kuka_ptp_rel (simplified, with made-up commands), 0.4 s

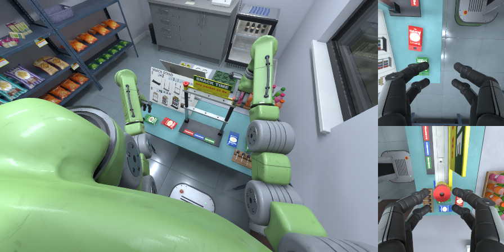R joints -17 36 59 19 62 -150 80, 615 -30 414, 0 0 -100, 100 -2 0, 42, tips 18 -29 146, 18 29 147, -18 29 146, -18 -29 147. L joints 39 -17 82 46 57 -144 18, 404 463 288, 0 0 -100, -100 0 0, 45, tips 18 31 146, 18 -30 146, -18 -30 146, -18 30 146. Torso joints 827. Base. Camera 96 29 908, 47 21 -86, 40 -92 0

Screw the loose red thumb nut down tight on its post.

R: PTP_REL {A1 0.05, A2 0.21, A3 -1.55, A4 1.22, A5 -0.79, A6 0.97, A7 -10.49}
R: GRIP(42.1)
L: PTP_REL {A1 0.02, A2 -0.05, A3 -0.98, A4 0.65, A5 -0.62, A6 0.81, A7 -0.64}
L: GRIP(45.1)
SET_torso({t1 5.1})
